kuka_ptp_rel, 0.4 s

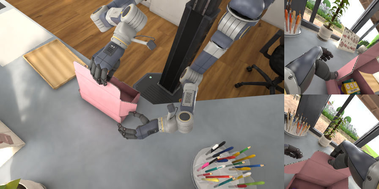R joints 11 68 -57 94 18 -88 51, 593 -1 1039, 34 6 -94, 94 8 34, 0, tips 13 38 124, 18 50 124, 4 51 125, -13 53 122, -28 58 109. L joints -6 26 28 78 57 -71 5, 597 111 888, 9 -93 -35, -100 -10 0, 55, tips 14 -13 124, 21 -82 125, 4 -83 126, -12 -82 121, -28 -84 109. Torso joints 530. Base. Camera 807 282 1554, -45 -26 -86, -65 75 11

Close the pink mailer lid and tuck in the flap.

R: SET_thumb({thumb_x 1.0, thumb_y 0.4, thumb_z -0.8})
R: SET_middle({middle_x -0.1, middle_y 1.1, middle_z 0.3})
R: SET_little({little_x -1.2, little_y -0.6, little_z 0.1})
L: GRIP(61.2)
L: SET_thumb({thumb_x 0.6, thumb_y 1.8, thumb_z 0.9})
